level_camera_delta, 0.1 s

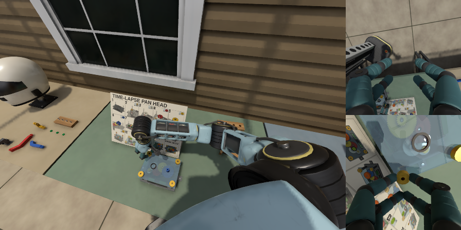R -132 589 283, -8 99 6, -64 -1 -77, 17, tips 19 -17 130, 19 16 130, -19 6 127, -19 -6 127. L -500 305 -155, 0 100 0, -91 0 42, 40, tips 19 28 131, 19 -28 131, -19 -28 131, -19 27 131. Base. Head -30 48. Camera 677, 0 74 67, 100 0 0

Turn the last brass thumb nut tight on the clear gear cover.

R503499505502547500485t500512496i500481492m500493497r500507497 L499500500500500500501t500500500i500500500m500500500r500501500 B500500500
